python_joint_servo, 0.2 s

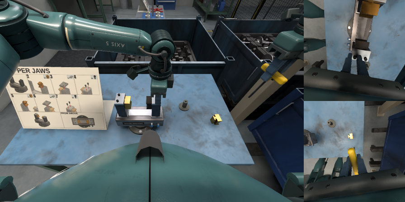R joints 101 73 -80 109 -80 108 -152, 393 -358 331, 0 0 -100, 18 -98 0, 16. L joints 101 10 -103 95 -80 78 -12, 409 -28 207, 0 0 -100, 100 -9 0, 16. Torso joints 405. Base. Head -1 51. Camera 106 -1 567, 63 -1 -77, -1 -100 0
right.servo_j([1.759, 1.269, -1.400, 1.909, -1.396, 1.887, -2.647])
right.gripper.move(0.016)
left.servo_j([1.766, 0.168, -1.804, 1.661, -1.395, 1.358, -0.206])
left.gripper.move(0.016)
torso.move(0.405)
base.move(0.000, 0.000, 0.000)
head.move(-0.011, 0.884)

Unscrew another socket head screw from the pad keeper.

right.gripper.move(0.000)
left.servo_j([1.737, 0.175, -1.772, 1.661, -1.422, 1.386, -0.734])
head.move(-0.011, 0.883)
